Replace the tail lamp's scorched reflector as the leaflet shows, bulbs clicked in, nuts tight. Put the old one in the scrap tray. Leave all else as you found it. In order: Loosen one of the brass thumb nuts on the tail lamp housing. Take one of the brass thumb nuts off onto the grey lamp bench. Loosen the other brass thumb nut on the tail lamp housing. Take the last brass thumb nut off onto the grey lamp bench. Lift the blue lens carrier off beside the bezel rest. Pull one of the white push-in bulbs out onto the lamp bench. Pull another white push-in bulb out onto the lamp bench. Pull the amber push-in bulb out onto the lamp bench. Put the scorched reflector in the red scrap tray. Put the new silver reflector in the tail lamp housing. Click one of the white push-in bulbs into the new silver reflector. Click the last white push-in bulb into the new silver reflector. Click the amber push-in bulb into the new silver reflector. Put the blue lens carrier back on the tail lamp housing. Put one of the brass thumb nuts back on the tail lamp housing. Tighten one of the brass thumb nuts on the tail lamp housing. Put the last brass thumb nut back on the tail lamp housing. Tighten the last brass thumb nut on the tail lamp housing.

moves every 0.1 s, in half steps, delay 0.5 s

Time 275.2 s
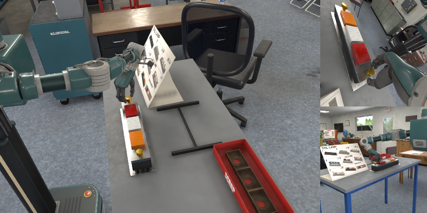C538 R450683505499600500442500418038t515520625i523573626m506574625r490540566l478539560e434619454

Rt500501500i500499500m500496500
Rt501510498i499494499m500494499r500500499l501500499
Rt502524493i498488497m499488496r500500497l501500497
Rt504534485i498483494m499484492
Rr500500497
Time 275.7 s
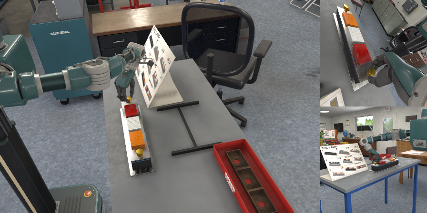C538 R450683505499600500442500418026t515527624i524568625m506568625r490540566l478539560e434619454

Rt504533486i498483494m500484493r500500497l501500497
R496498498499514498500t504532486
R496500498500556497500i497483494r500500497
R498500497502596499500t504532486r500500497l500500498
R499500496503616500500t504531487i497484495l500500498e522524438
